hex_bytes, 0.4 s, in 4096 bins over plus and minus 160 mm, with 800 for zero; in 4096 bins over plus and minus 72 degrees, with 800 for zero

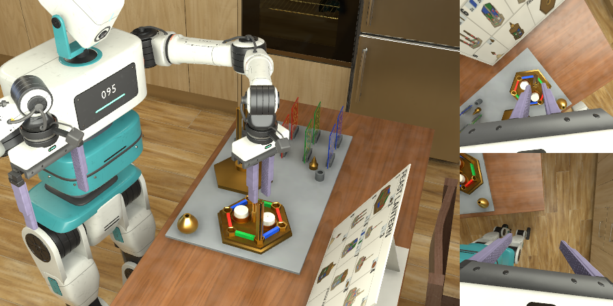R -360 829 917, 0 100 0, -57 0 -82, 128. L 61 932 1060, 0 100 0, -79 0 -62, 28. Base. Camera 1997, -1 61 79, 100 1 0

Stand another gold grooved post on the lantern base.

80080080080080080000061593275B80080380FC81800800800
